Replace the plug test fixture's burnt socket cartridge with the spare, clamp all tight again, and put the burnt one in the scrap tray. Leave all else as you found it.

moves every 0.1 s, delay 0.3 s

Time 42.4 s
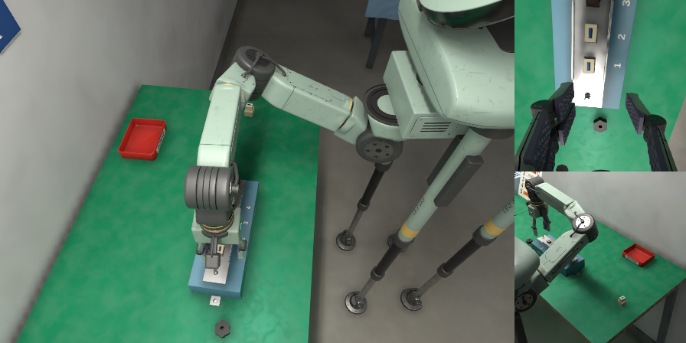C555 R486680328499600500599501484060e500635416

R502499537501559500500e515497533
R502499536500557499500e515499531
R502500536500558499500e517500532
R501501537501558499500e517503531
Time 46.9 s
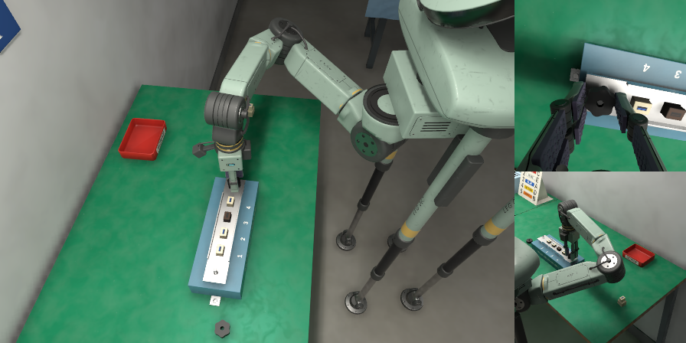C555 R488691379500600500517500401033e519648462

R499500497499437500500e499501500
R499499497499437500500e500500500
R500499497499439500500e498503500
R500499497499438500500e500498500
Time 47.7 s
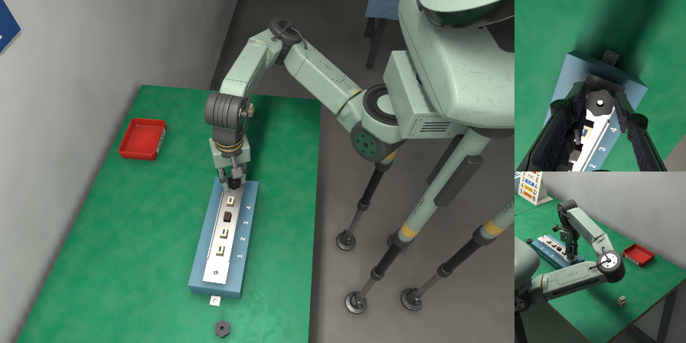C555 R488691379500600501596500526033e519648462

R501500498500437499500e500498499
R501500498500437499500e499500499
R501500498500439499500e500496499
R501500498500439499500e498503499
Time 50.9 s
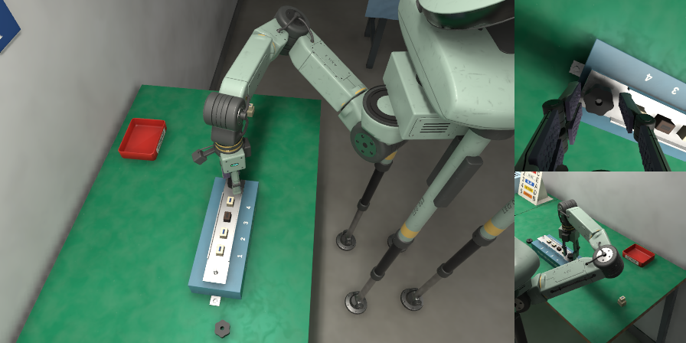C555 R488691379500600500530500405044e523639461

R500500500500561500500e499501500
R500500500500560500500e501498500
R500500500500557500460e505489498
R500500500501538500460e504491498
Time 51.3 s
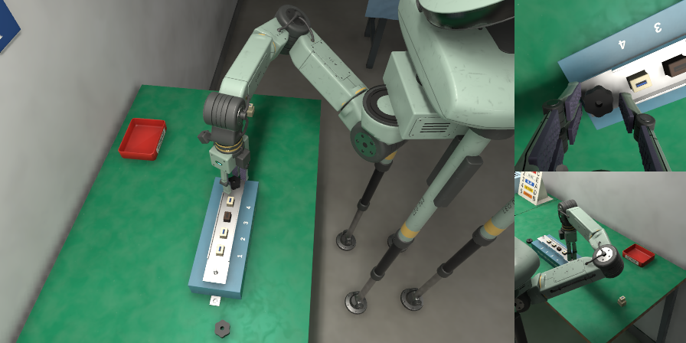C555 R488691379500600500438500422044e523639461

R500500500500517500460e499500499
R500501500500504500463e498505501
hold
hold
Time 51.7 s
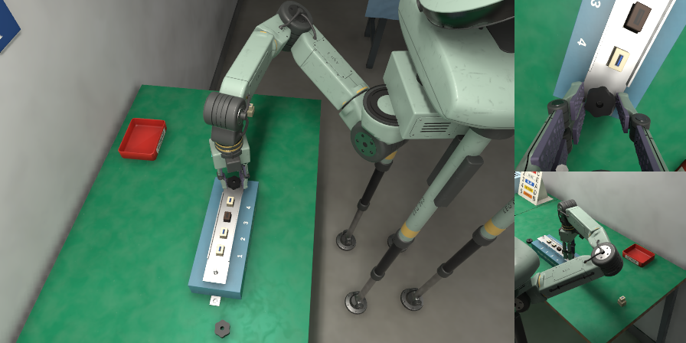C555 R488691378500600500403500477034e524636461

hold
R500500500500475500500
R500500500500451500500
R500500500500440500500e487528501
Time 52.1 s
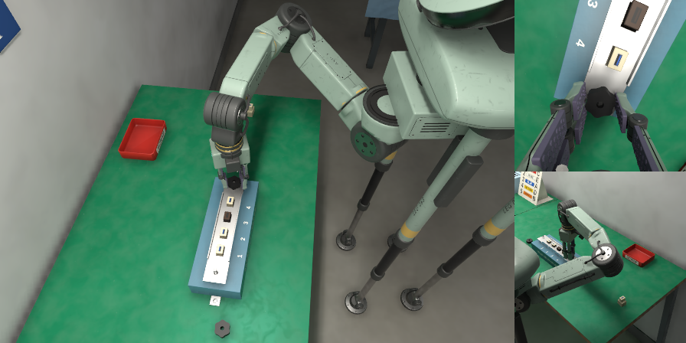C555 R488691379500600500402500478033e523637461

R499500500500438500500
R499500500500438500500e494513500
R499500500500438500500e499503500
R499500500500438500500e501498500
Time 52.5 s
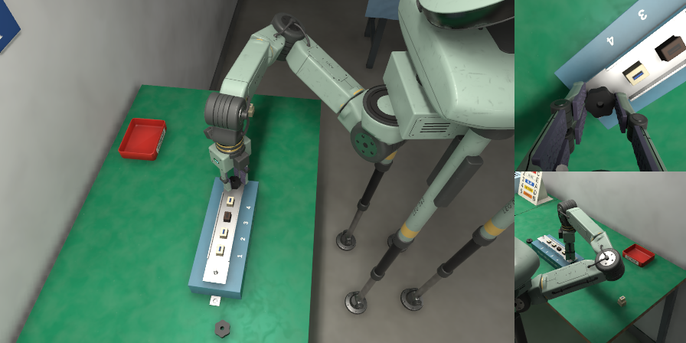C555 R488691379500600500436500423033e520644462

R498500499500439500500e501497500
R498500499500439500500e499499500
R498500498499438500500e499500500
R498500498499439500500e498503499
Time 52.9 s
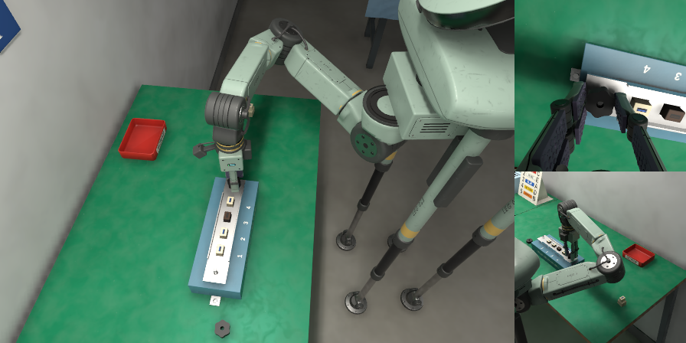C555 R488691379500600501518500402033e519648462

R498500497499438500500e501498499
R499500497499438500500e499501499
R499500497499439500500e500498500
R499500497499438499500e498504499
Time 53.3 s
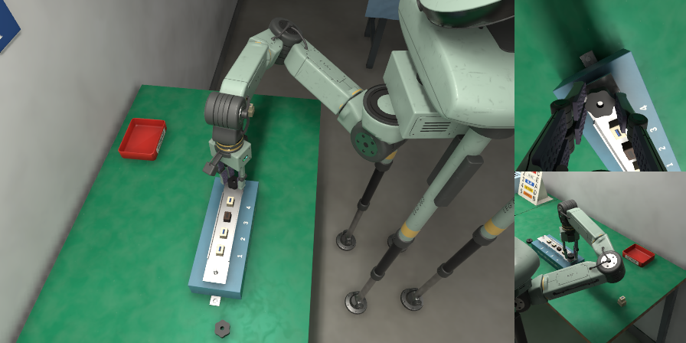C555 R488691380500600501588500452033e519648462

R500500497499439499500e499501499
R500500497499438499500e499500499
R501499497500438499500e499499499
R501499497500438499500e498502498
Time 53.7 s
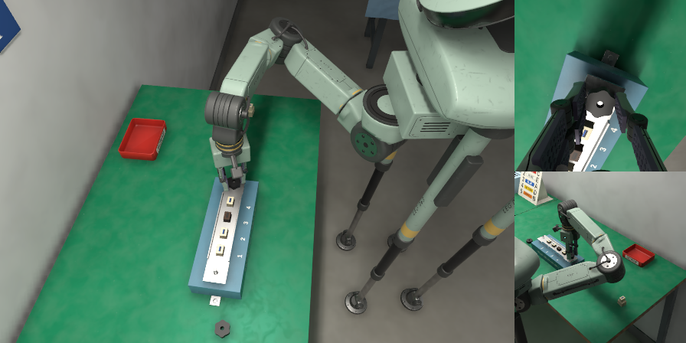C555 R488691380499600501593500536033e519647462

R502499497500438499500e498502498
R502499497500439499500e499496499
R502499498500439499500e498499498
R502499498501438499500e500496498
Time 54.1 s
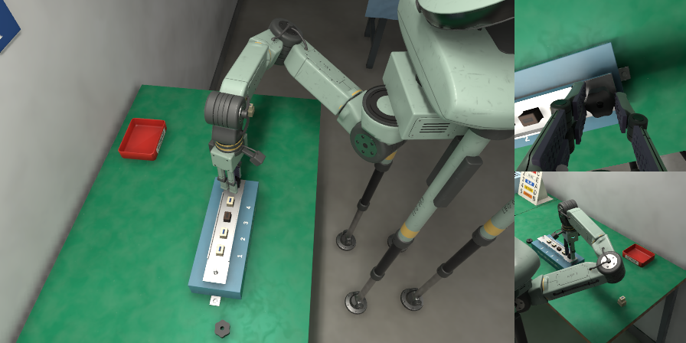C555 R487691379499600500531500595033e519648462

R502499499501441499500e498502498
R502499499501463499500
R502499499500485500500
hold
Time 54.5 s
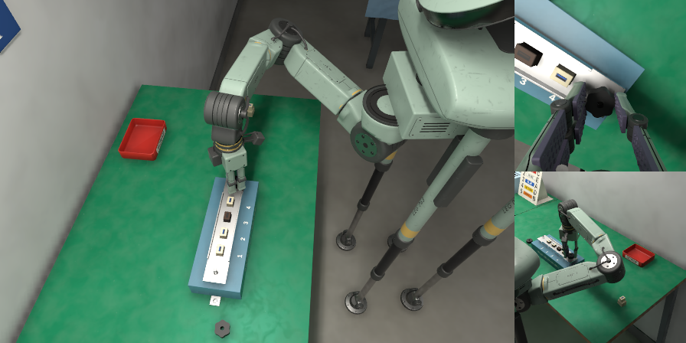C555 R487691379499600500447500585033e519648462

hold
R500500500
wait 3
R501500500500502500514
R502500500500507500511
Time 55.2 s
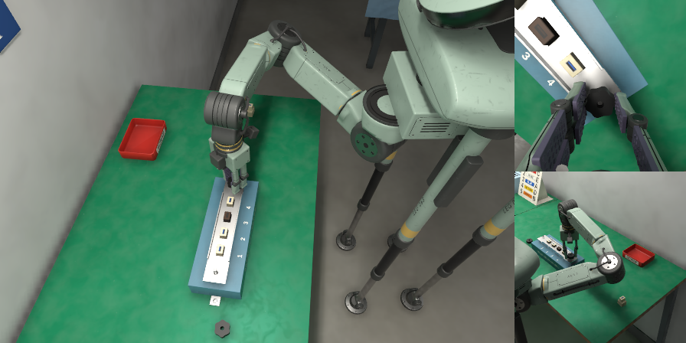C555 R487691379499600500429500571033e518649462

R502500500500526499500
R501501500500547499500
R500501500500559500500
R500501500500561500500
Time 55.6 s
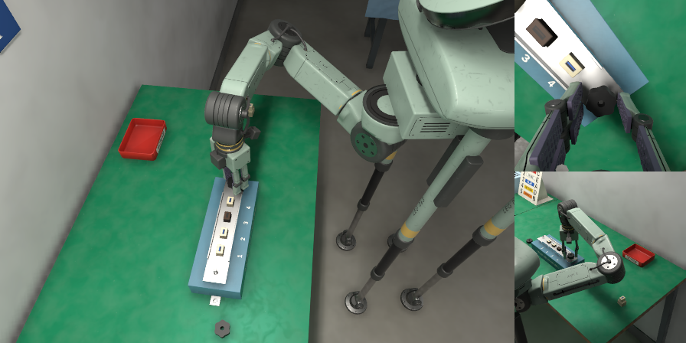C555 R488691379500600500435500576044e519649462

R500500500500560500500e506487499
R500500500500560500500e500499500
R500500500500560500500e500499500
R500500500500560500500e500501500
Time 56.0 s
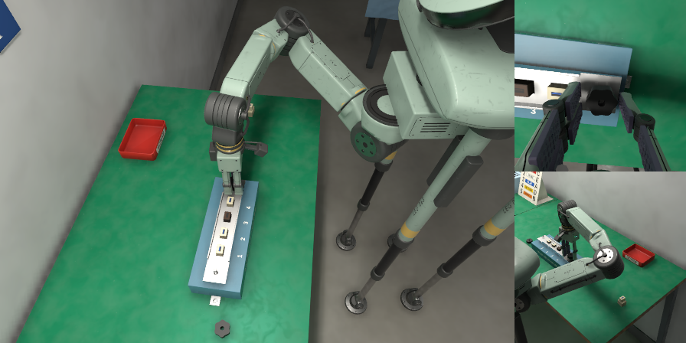C555 R488692379500600500502500600044e522640462

R500500500500561500500e501498500
R499500500500561500500e500501500
R499500500500560500500e500500500
R500500500500561501500e501500500
